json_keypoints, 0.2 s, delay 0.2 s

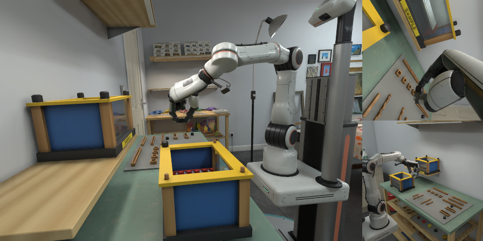R 548 72 214, 7 -52 -85, 100 3 6, 6, tips 22 46 176, 22 83 178, 9 64 89, -14 60 80, -31 60 72. Base. Camera 599 813 342, -7 -98 -18, -100 8 -5
{"arm": {"points": [539.5, 135.3, 315.4, 534.8, 72.1, 212.7, 561.1, 72.9, 214.4], "thumb": [21.6, 45.8, 176.3], "index": [22.4, 83.1, 177.9], "middle": [9.2, 64.0, 89.1], "ring": [-14.1, 60.2, 79.9], "little": [-31.1, 59.8, 72.1]}, "base": [0.0, 0.0, 0.000]}

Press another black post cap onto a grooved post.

{"arm": {"points": [511.8, 199.2, 308.3, 507.9, 122.6, 215.5, 527.9, 123.3, 216.2], "thumb": [22.5, 56.8, 173.4], "index": [23.8, 72.9, 174.8], "middle": [9.0, 63.5, 89.2], "ring": [-14.8, 59.8, 80.4], "little": [-30.6, 59.8, 71.9]}, "base": [0.0, -0.1, 0.000]}
